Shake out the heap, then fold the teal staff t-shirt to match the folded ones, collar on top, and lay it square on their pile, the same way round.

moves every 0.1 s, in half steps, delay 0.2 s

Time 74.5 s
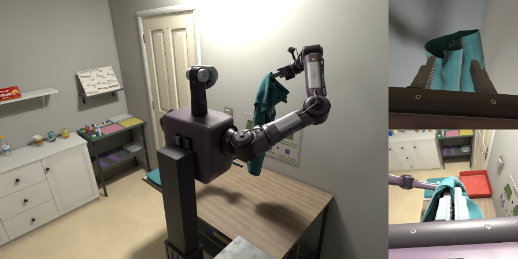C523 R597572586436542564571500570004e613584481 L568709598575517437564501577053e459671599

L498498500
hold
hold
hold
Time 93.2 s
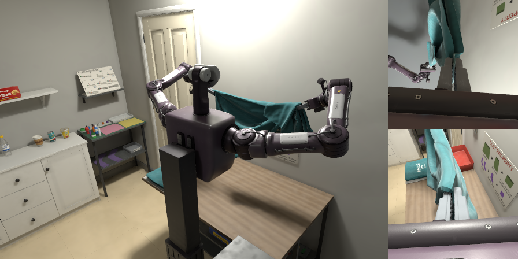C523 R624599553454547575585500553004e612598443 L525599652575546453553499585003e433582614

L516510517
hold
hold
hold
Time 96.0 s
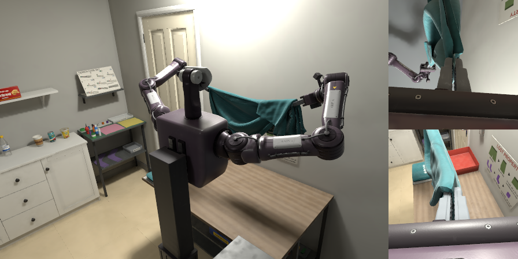C523 R618598547453547575585501553004e606597438 L519598645575547453553500585003e429580607

hold
hold
hold
hold
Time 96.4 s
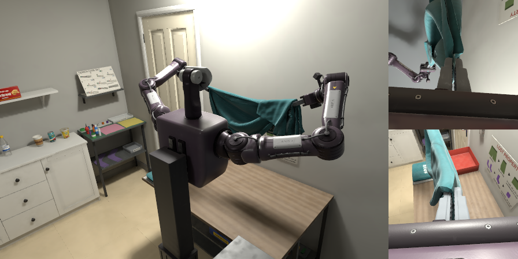C523 R617598546453547575585500553004e606597438 L518598645575547453553500585003e429580607

hold
hold
hold
hold
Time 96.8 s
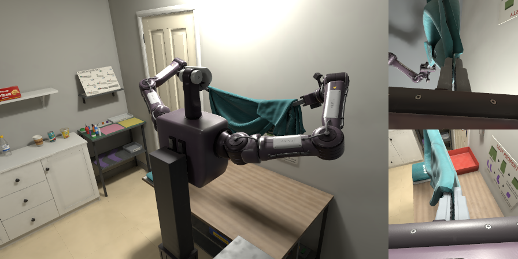C523 R618598546453547575585501553004e606597438 L518598645575547453553500585003e429580607

hold
hold
hold
hold
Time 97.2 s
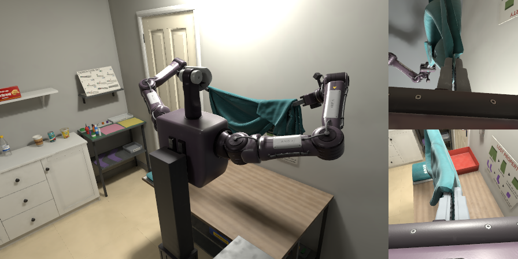C523 R618598546453547575585500553004e606597438 L518598645575547453553500585003e429580607

hold
hold
hold
hold
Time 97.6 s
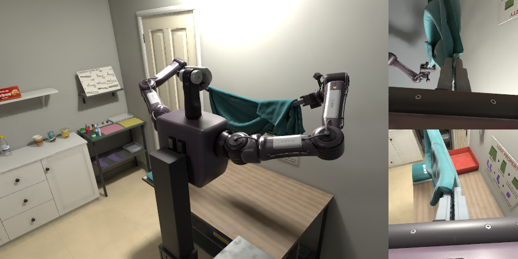C523 R618598546453547575585500553004e606597438 L518598645575547453553500585003e429580607

hold
B500504500
B500514500
B500527500
B500538500
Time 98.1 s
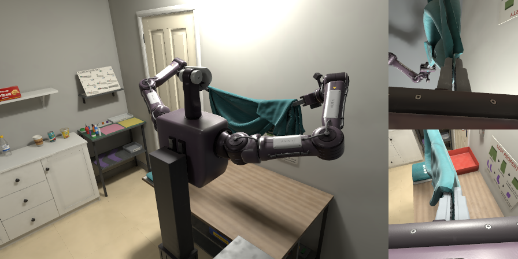C523 R617598546452546575585501553004e604597440 L518597645575547453553500585003e427580609

B500545500
B500548500
B500546500
B500540500
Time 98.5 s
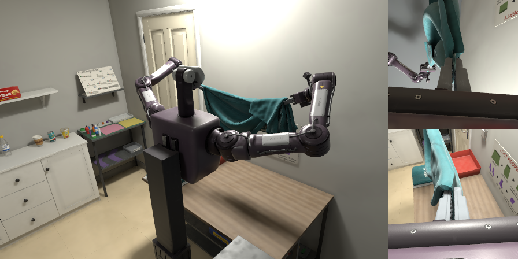C523 R604598560453547575585500553004e591597453 L505598658575547453553500585003e414580622

B500530500
B500517500
B498505500
B491499500
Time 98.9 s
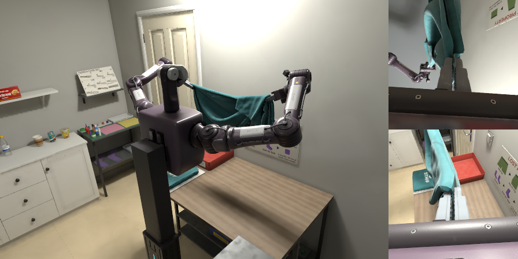C523 R592598572453547574585500553004e580597463 L492598671575546453553500585003e404581632

B479499500
B467500500
B456500500
B447501500
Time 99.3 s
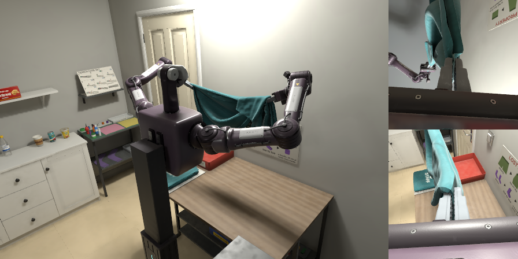C523 R591599567452546575585501553004e575598456 L492598666574547453554500584003e397581626

B441501500
B438500500
B438500500
B440500500
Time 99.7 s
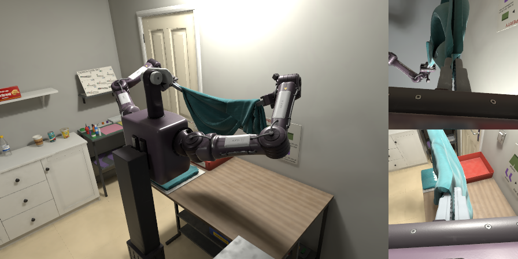C523 R570597549453547575585500553004e556597438 L470597648575546453553499585003e379581608

B444499500
B451499501
B459500501
B470501500
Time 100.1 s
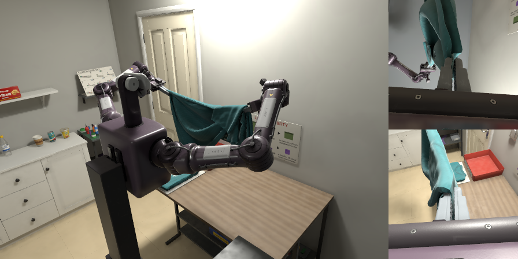C523 R553598531453547575585500553004e539597422 L454598629575547453553500585003e363580590

B482500499
B493500500
hold
hold
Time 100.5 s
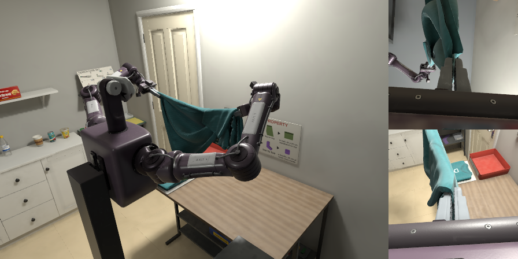C523 R543597522453547575585500553004e533597415 L444597621575546453553499585003e357580584

hold
hold
hold
hold
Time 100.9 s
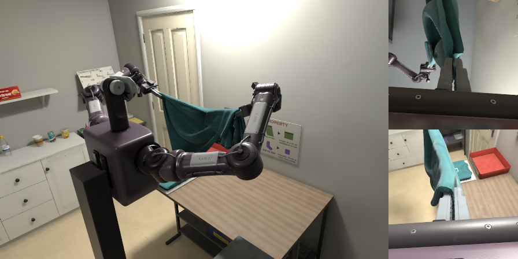C523 R546598524452547574584501554004e533597415 L446598623575547453553500585003e356580584

hold
hold
hold
hold
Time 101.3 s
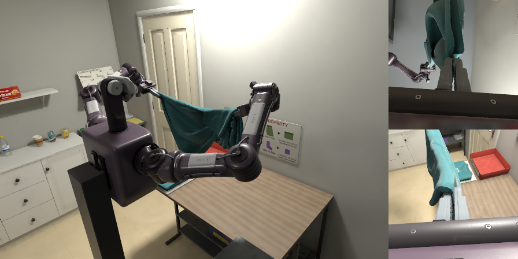C523 R544597523453547575585500553004e533597415 L444597621575547453553499585003e356580584

hold
hold
R494496493
hold
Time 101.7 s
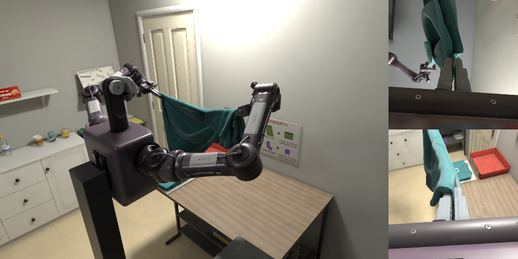C523 R545598523452547575584501553004e533597415 L445598622575547453553500585003e356580584

hold
hold
hold
hold
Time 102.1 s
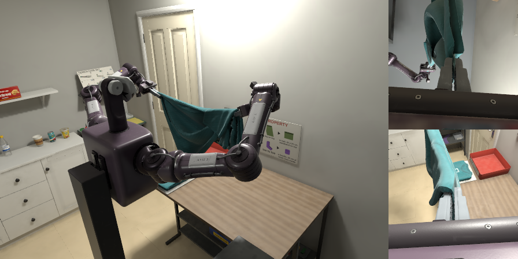C523 R544598523453547575585500553004e533597415 L445598622575547453553500585003e356580584

hold
hold
hold
L497498497
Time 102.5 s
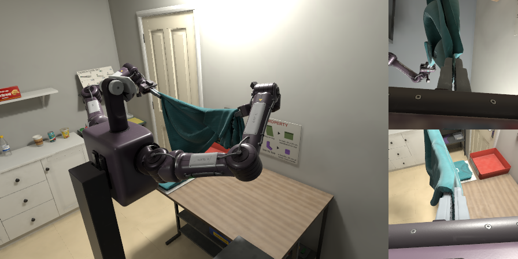C523 R544598523452547575584501553004e533597415 L445598622575547453553500585003e356580584

hold
hold
hold
hold
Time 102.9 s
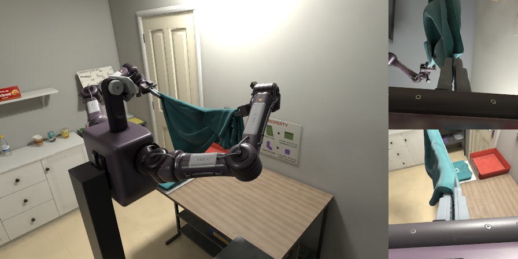C523 R544598523453547575585500553004e533597415 L445598621575547453553500585003e356580584

hold
hold
hold
hold
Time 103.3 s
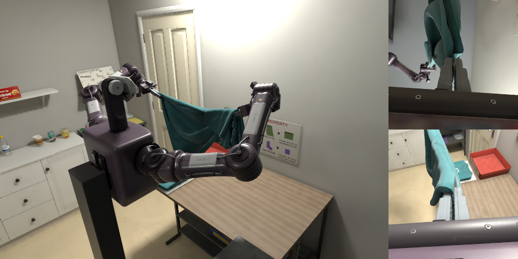C523 R544598523453547575584500553004e533597415 L445598621575547453553500585003e356580584

hold
hold
hold
hold
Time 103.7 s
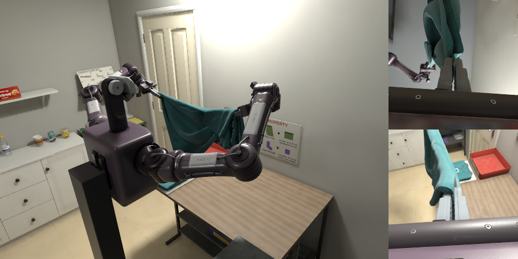C523 R544598523453547575585500553004e533597415 L445598621575547453553500585003e356580584

hold
hold
hold
hold
